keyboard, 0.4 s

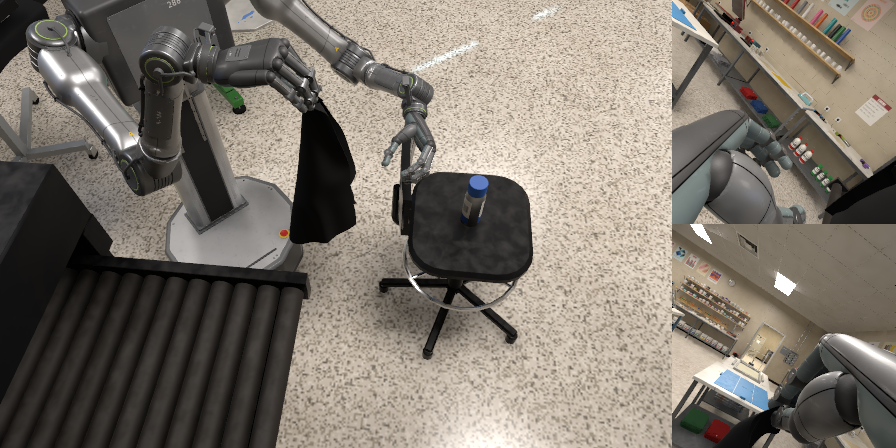R -87 635 726, 67 74 -4, 73 -67 -14, 0, tips 16 49 148, 27 61 150, 5 57 149, -15 58 145, -33 59 130. L 85 1023 874, -66 23 -71, -73 -1 68, 44, tips 18 -25 148, 25 -87 149, 5 -87 149, -15 -87 145, -32 -89 130. Camera 2145, -5 82 57, 100 7 0

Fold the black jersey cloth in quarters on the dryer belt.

L> a4 f17 s1 k1 e2 j1 z2 thumb 0 1 0 ring 0 -1 -1
